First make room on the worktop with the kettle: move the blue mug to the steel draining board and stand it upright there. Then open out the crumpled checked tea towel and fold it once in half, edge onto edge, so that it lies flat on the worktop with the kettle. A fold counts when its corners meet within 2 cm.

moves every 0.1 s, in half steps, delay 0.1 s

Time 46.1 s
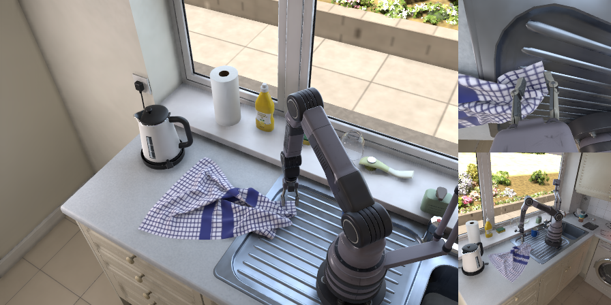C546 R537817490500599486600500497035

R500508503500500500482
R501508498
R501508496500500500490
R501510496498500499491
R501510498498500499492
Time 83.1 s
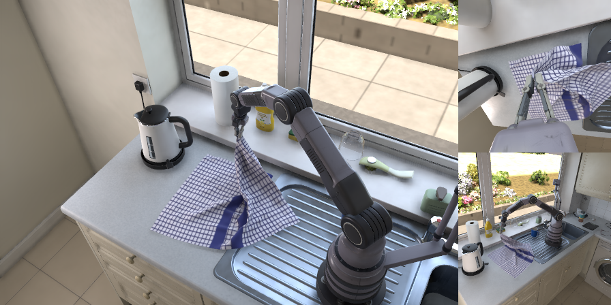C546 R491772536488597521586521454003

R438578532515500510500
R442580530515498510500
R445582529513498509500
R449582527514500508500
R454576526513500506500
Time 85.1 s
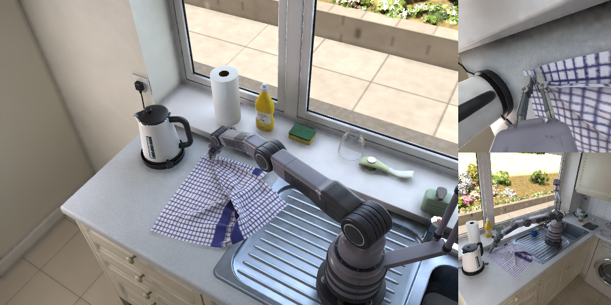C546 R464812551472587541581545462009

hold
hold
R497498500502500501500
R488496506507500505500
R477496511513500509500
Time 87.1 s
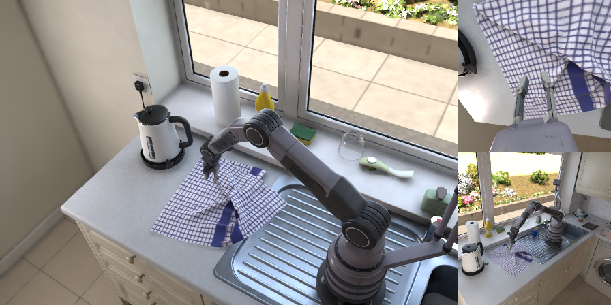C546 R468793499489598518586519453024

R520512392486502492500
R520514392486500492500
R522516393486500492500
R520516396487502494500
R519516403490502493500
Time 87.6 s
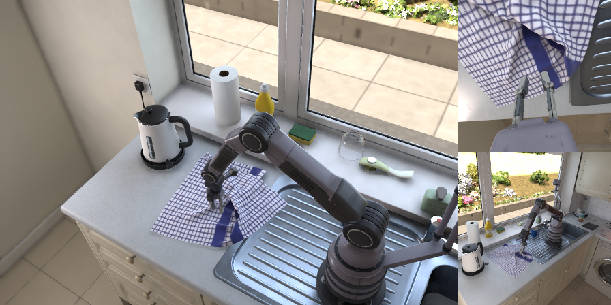C546 R474796470496600506587506450024

R516512423492500494500
R511510446492500497500
R505508472
R501508491498500499500
R500506500
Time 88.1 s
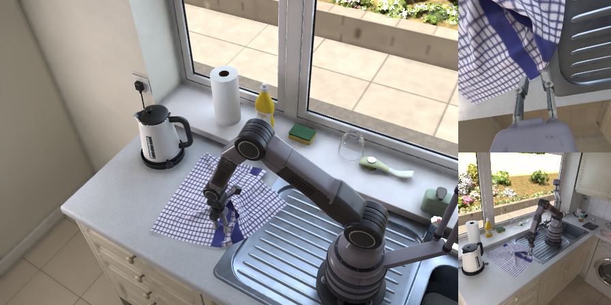C546 R477799454500600500586501450024

hold
R500500500
hold
R497504500500500500490
R490524500
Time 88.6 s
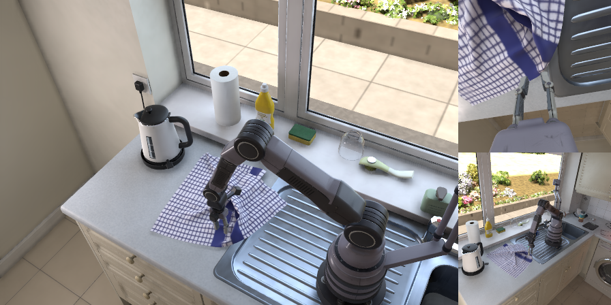C546 R477800454500600500586500450024

R483548500500500500485
R484560498
R488560499
R493546500
R495528497
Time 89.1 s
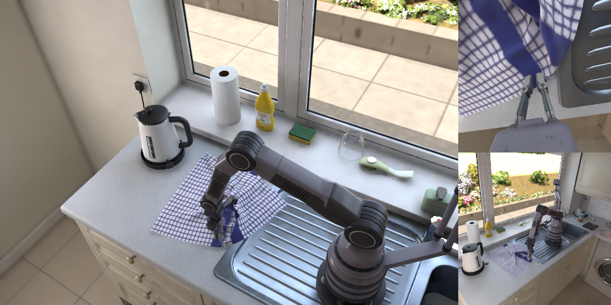C546 R473813454500600500586500450007

R490512486
R484504474
R480504466
R480504466
R480504469
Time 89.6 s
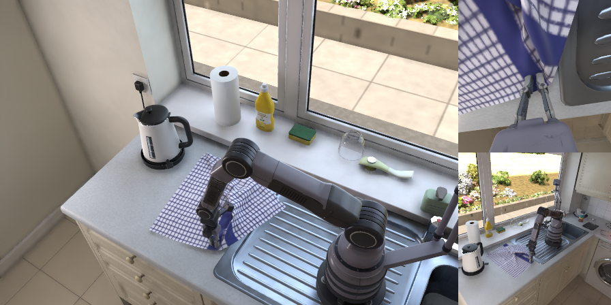C546 R469815449500600500586500450007

R484502474
R492486484500498500500
R499466494500494500507
R511444505500486500500
R524434515498480499508
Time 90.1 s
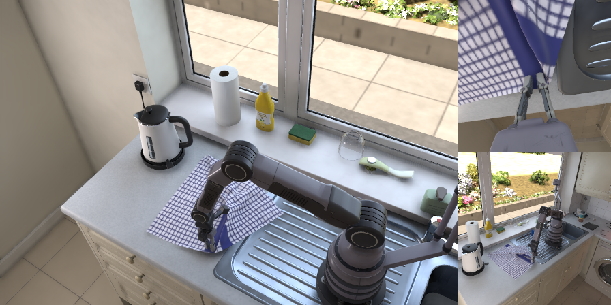C546 R467810444500600500588500453011

R539448528498472499500
R552468537497466498503
R558478539495462497500
R560482540495462497503
R560482543497464498500
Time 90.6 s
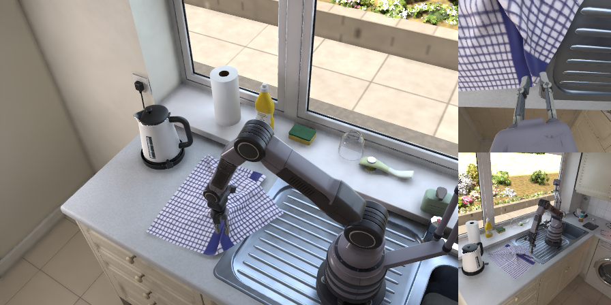C546 R479799453502600498598498481020

R559484542497464498500
R559486542497464498500
R560492543497462498504
R563498542496462499500
R563502542494464498500
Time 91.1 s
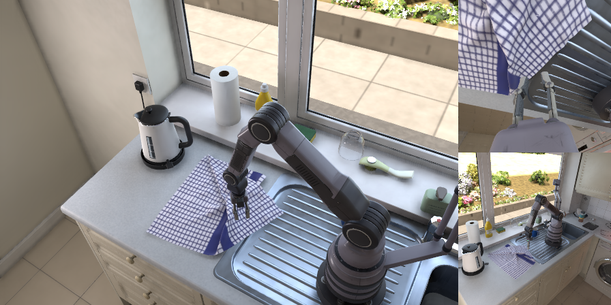C546 R496796465504600496599496515026

R561504541494464498500
R564508541496462499503
R564510541494462501500
R561510541494464501500
R555508537496468499500
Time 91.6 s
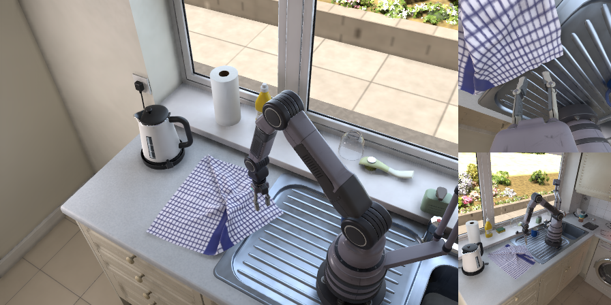C546 R513798476506599492588498548029

R545508530496474499500
R524508517497486500500
R508508506500494500504
hold
hold
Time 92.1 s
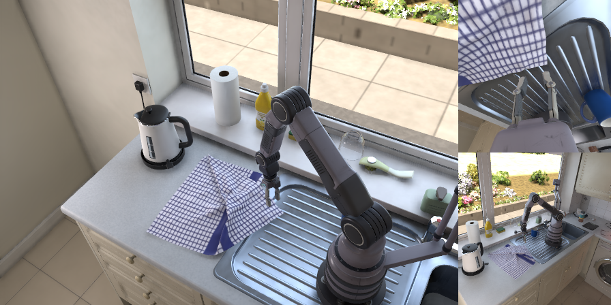C546 R521800481507599491579500562031

R500500500500502500497
hold
hold
hold
R508522506500504500500
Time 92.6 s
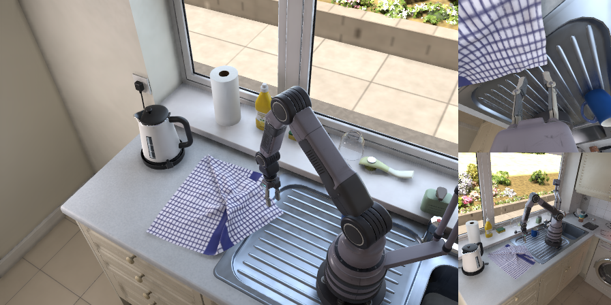C546 R521800481507599491579500561030

R517544514500510500500
R518562516500510500500
R514568512500508500500
R508562506
R503548502500502500490
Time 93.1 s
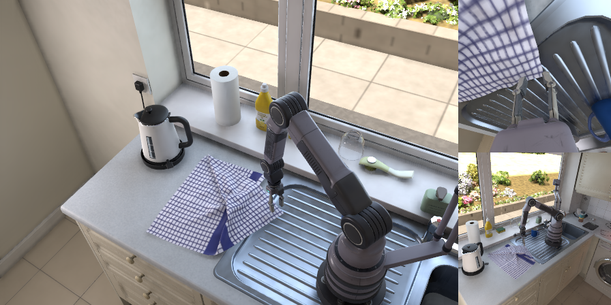C546 R525814484507599490583500555030

R500526500
R499508502500500500481
R500508500
R501508498500500500490
R501508498500500500494
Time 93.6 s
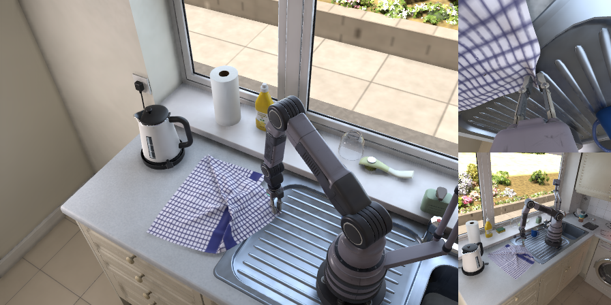C546 R524818485507599490583500555010

R501508498498500499495
hold
R502506497
hold
R501504498
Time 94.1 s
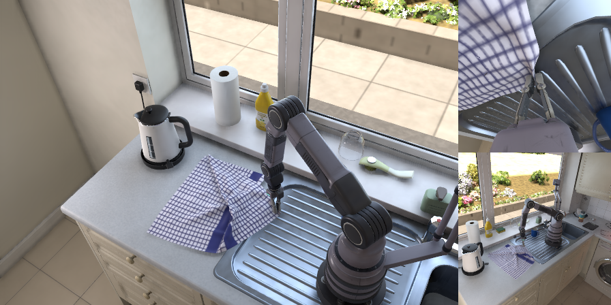C546 R524817485506599490583500555003

hold
hold
R485486497502504501500
R466464493503510500500
R447442492503512500500
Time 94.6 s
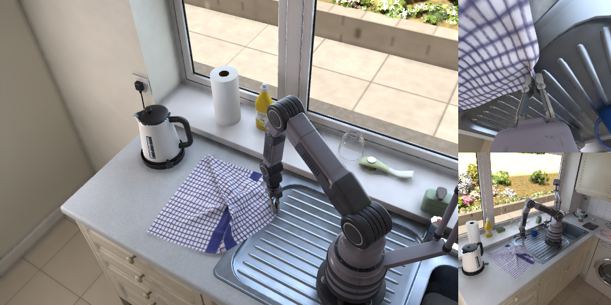C546 R522815484506599490585500553003

R434428490504516501500
R428422488506518502500
R428420488506518502500
R428420488504518501500
R428420488503520502500
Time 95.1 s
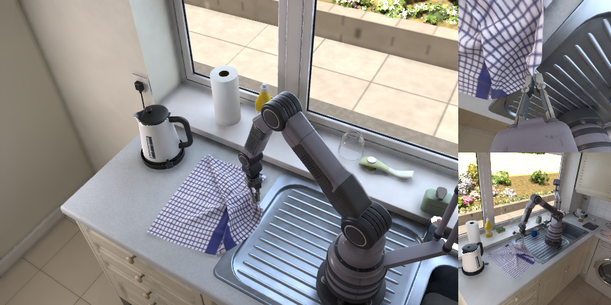C546 R504795481504600494592499539003

R428420488505520503500
R428422488506520502500
R428422488504520501500
R427420490503522502500
R425424488503522502500
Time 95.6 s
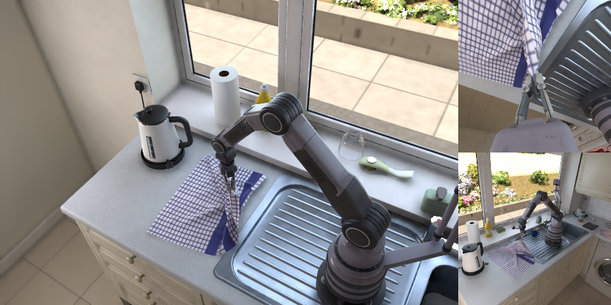C546 R484773478502600498598499521003

R422432486505522503500
R413470485504526505500
R407512483501530508500
R407540483502530511500
R408554484502528511500
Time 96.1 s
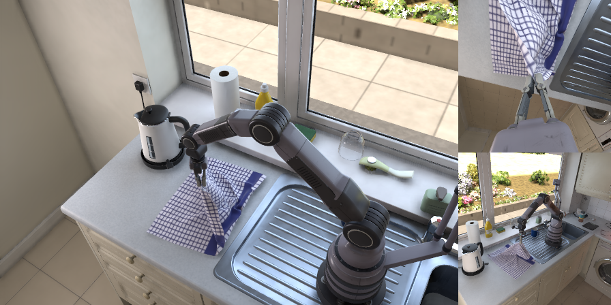C546 R461765473497600501600503496003

R413564485502528511500
R417568485500528510500
R420572485499524512500
R426578487499522512500
R432584489500522510500
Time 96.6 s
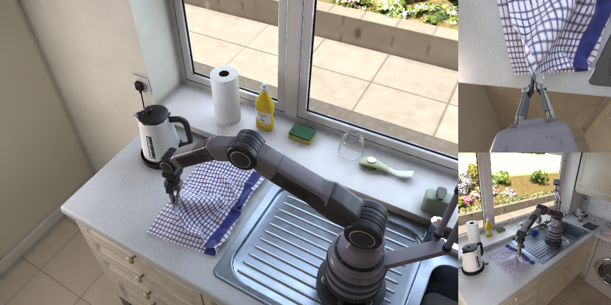C546 R438783469488599503595513472003

R436586489500520510500
R442582488499518509500
R453574491500514507500
R466558493499510504500
R476540495
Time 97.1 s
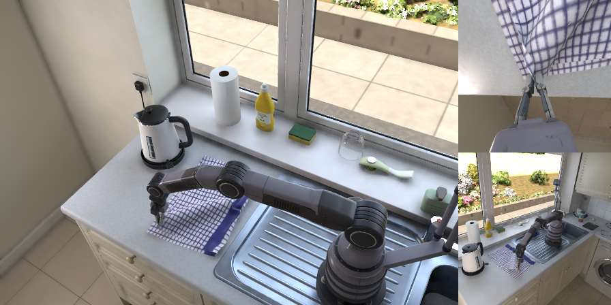C546 R422805466482598505588518456003

R488522499
hold
R499500502
hold
hold
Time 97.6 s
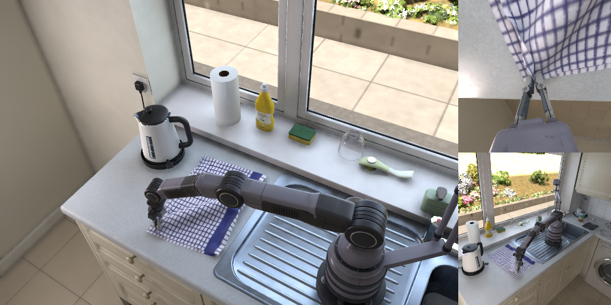C546 R420809466481598504587519455003

R500500500500502500500
hold
R496508499502500501500
R491516499
R488518499500500503500
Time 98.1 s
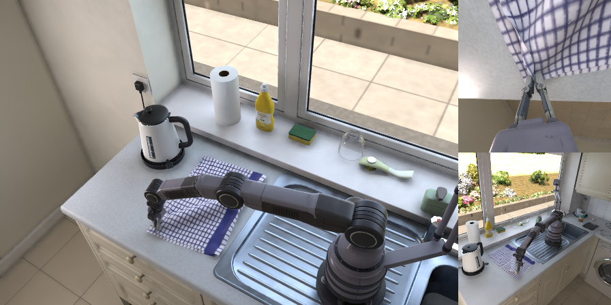C546 R419810465481598505587519455003

R488516499502500504517
R493510500
R498504499
hold
hold
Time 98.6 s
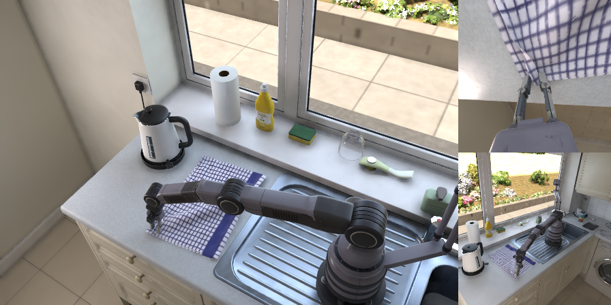C546 R418813465479598506587521455019

hold
R497500500
R488498506503500507500
R477496511507500515500
R472496515508500520500
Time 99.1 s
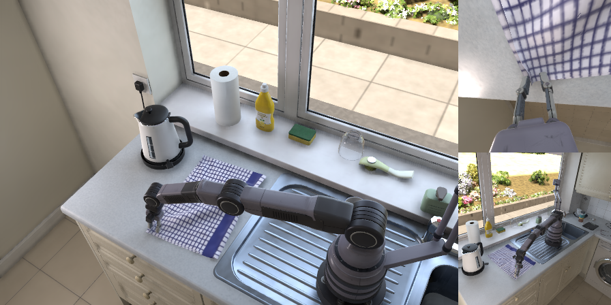C546 R416812466476597507586525455020

R470492515504500522504
R482474514
R502454514498500499508
R532438513496500485500
R554432514493500475500
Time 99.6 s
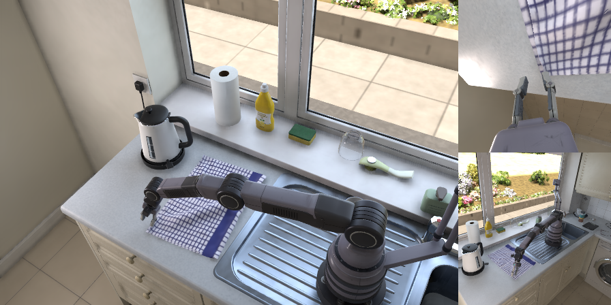C546 R413805470467594509583533456028

R554444511493500478500
R541462507494500484500
R524478505
R508488503498500496505
hold
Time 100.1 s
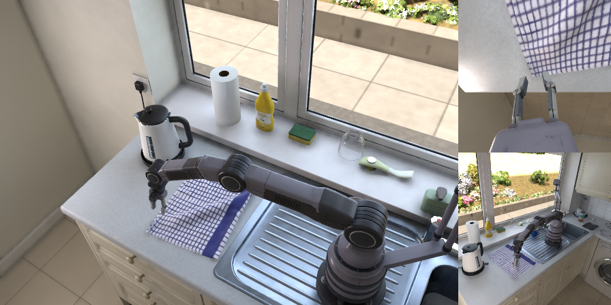C546 R423794472481598505587519455028

R500500500500500500500
R498500499500500500497
R498500499500500500500
hold
hold
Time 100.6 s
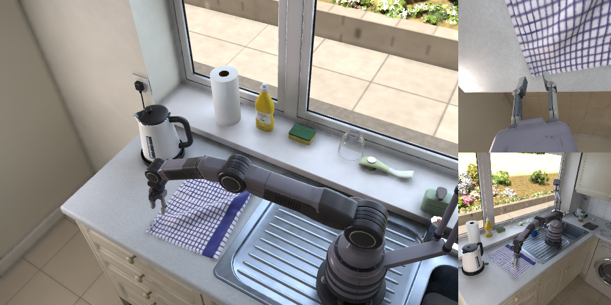C546 R423793472481598505587519455030

R497518490505498506491
R494538481510498514478
R490554473513498519500
R488562469517496522480
R489554470513496519500
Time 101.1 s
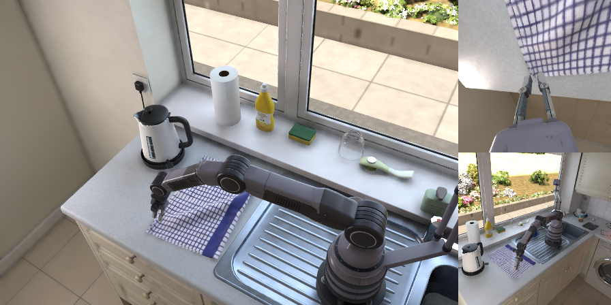C546 R421802468471595512585532458007

R491540479510498514500
R480532493507500507500
R469526510
R466516517
R468508517
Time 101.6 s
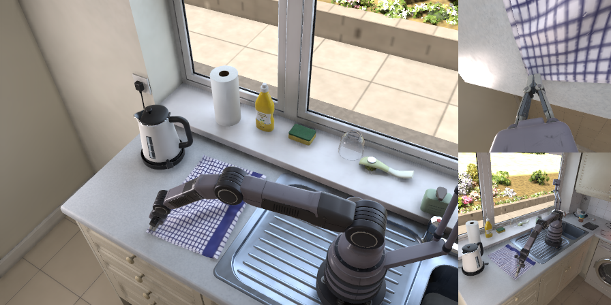C546 R416812466463591518582542461000

R474504516
R480504511
R489506505
R496510502
hold
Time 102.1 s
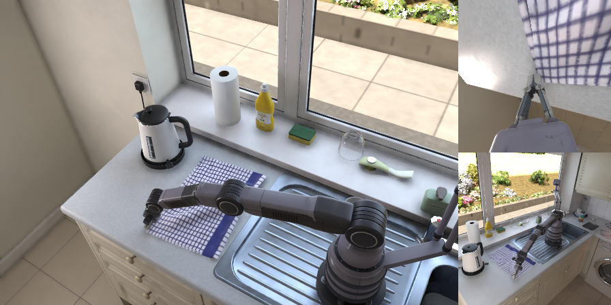C546 R410814468463591518582541461000

R500498500
R502478501
R507460505
R522448518499502502500
R534446529497504500500
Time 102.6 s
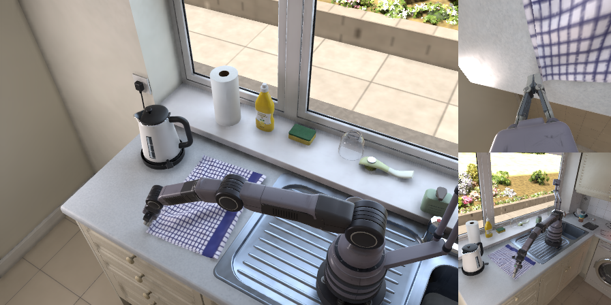C546 R411809469462591518582542461000

R530460526
R520482517
R510494510500502500500
R504496508
R502498504
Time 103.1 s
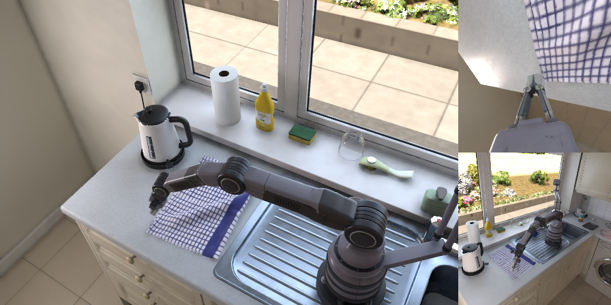C546 R417801475462591518581542459000

hold
hold
R515500523500504500500
R531502549500508500500
R545502571502512501500
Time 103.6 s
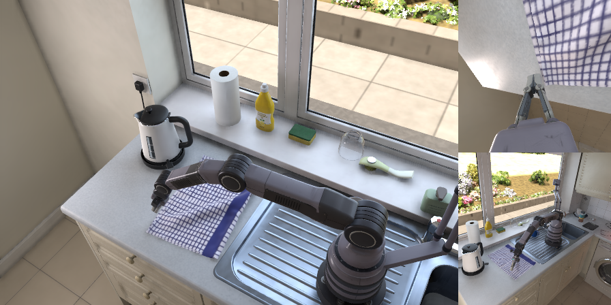C546 R420801479463591519580542457000

R554502583503514500500
R560500589503516500500
R558500591503518502500
R560504592503518502500
R557508589503516500500
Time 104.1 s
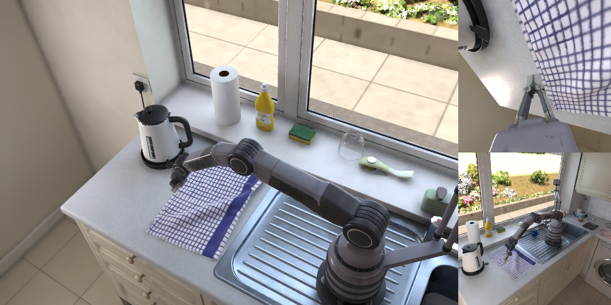C546 R435802502465590526573544447000

R552526579502512501500
R545540568500510503500
R533546553499506502500
R522542538499504502500
R512532518
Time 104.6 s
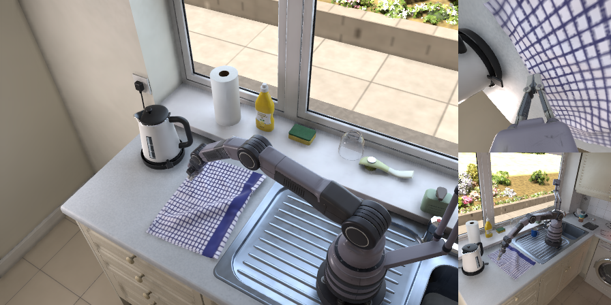C546 R446810520467590529567544440000

R503522507
R495512507
R494504513
R490502517
R488500521
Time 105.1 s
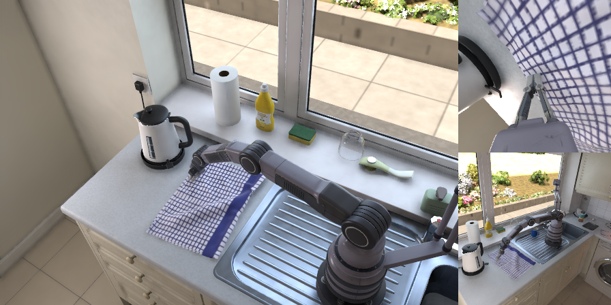C546 R446814524467589530566545440000

R488500521
R490498517
R493484510
R498468503500502500514
R503452495501500498508
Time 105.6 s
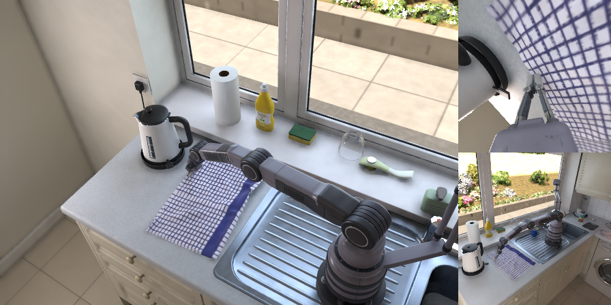C546 R444812528467589530566545440000

R506442485500496497516
R505438462497494493500
R504440439494492488519
R501444422490488486500
R503452416487488484518
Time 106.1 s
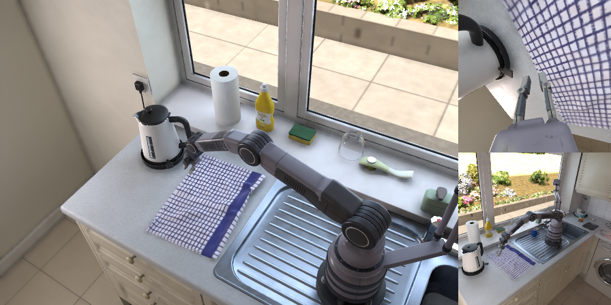C546 R445797518471592526572539442020

R503456414486488482500
R501458415486488485510
R502464428489490487500
R501472447491492489500
R501482471
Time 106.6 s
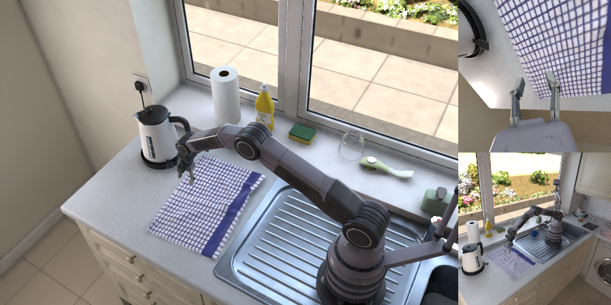C546 R446785496482598513582522447040

R500490490
hold
hold
hold
R507508522502502501496
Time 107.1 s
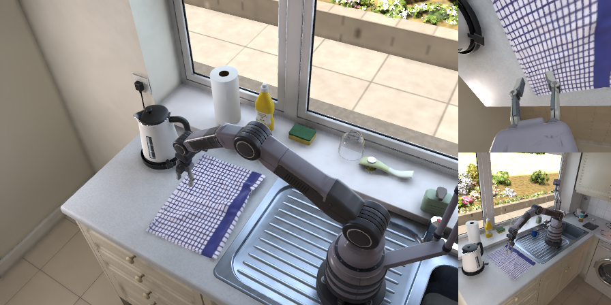C546 R445784494483598511583520448040

R515516545503506502488
R523524565507508505500
R525530579510510507488
R530534585509510509500
R531534588509510509489
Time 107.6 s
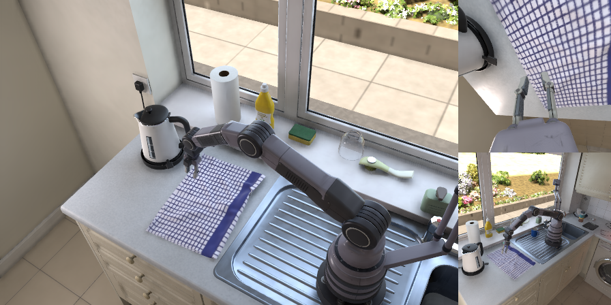C546 R451789509480597517578526444021

R527534586509510509500
R527536586510510510492
R526538585511510513500
R523542585511510515496
R520544583511510515500
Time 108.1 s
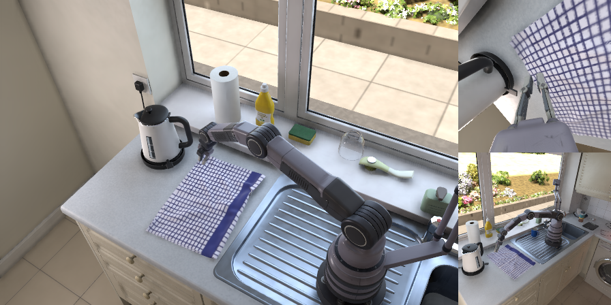C546 R458799533473592527570538439007

R518544579511510515495
R514536564510508514500
R509528546508506513500
R496526534512504514500
R486526527516502516500
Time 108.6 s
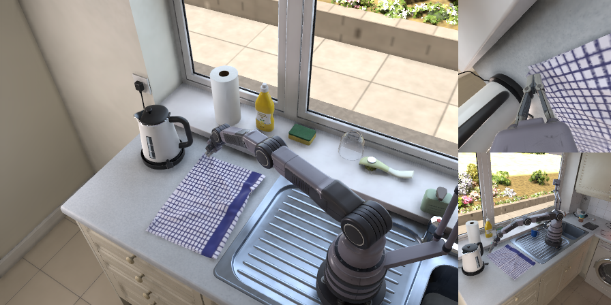C546 R462809550464585538559552439000

R478518521519500518500
R474508519521498519500
R476504513519498518500
R480504511517500517500
R488508506512500511500
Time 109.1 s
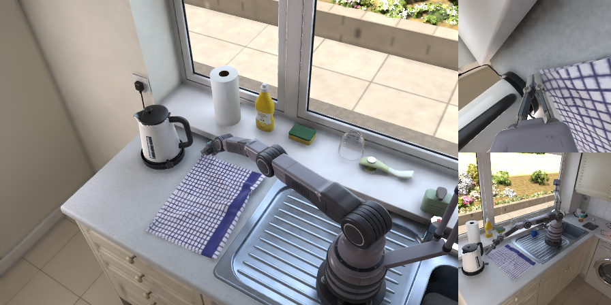C546 R456813555450570551548571449000

R496510502507500505500
R500506500503500502500
R498500499500500500500
R500480497492500494500
R503460492485500487514
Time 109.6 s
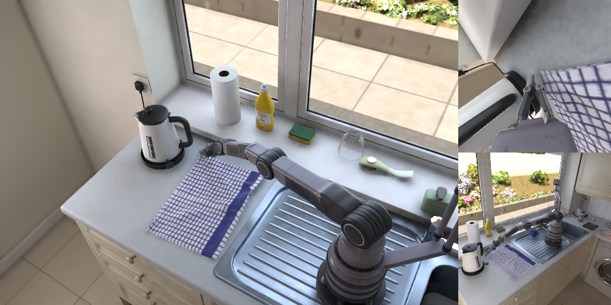C546 R455814556448567554546574452000

R512442479481500479509
R519436462477500477516
R518448461481500482500
R515466469486500488500
R509482480493500493500
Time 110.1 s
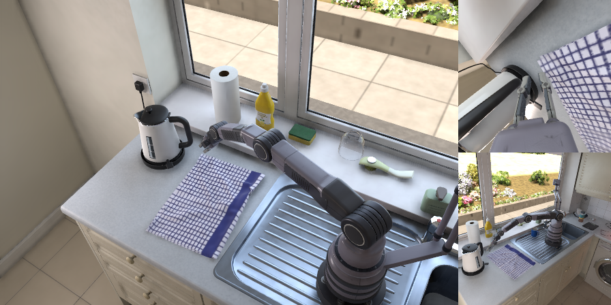C546 R458800548460582541557557441016

R504490491
hold
hold
hold
R514494480498498496505
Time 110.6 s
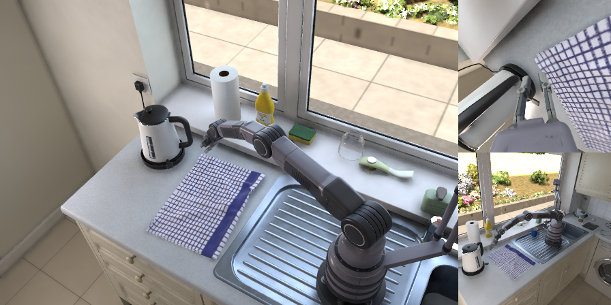C546 R459798547462584539558555440016

R532484459495494489513
R544474441493488485500
R555472429493486483513
R560470422491486481500
R561470421491484481512
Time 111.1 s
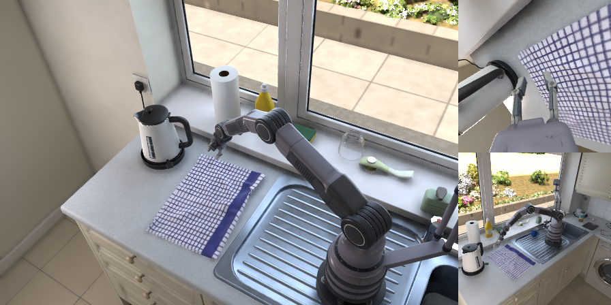C546 R470792533469589532569544443035

R560470422490484483500
R561468421488486482513
R563468422488484482500
R562470424488484482512
R562470424488484482500
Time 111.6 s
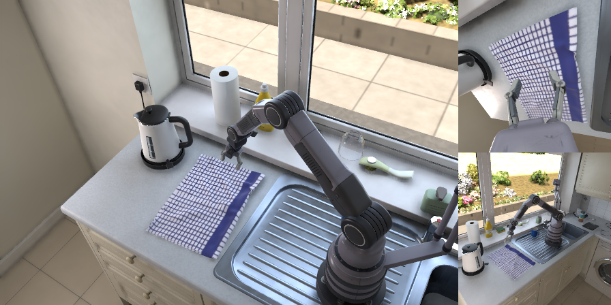C546 R487784511480596520583527451053

R560470422487484484512
R560470422487484484500
R560468422487484484513
R559468424488484486500
R558470426488484486509
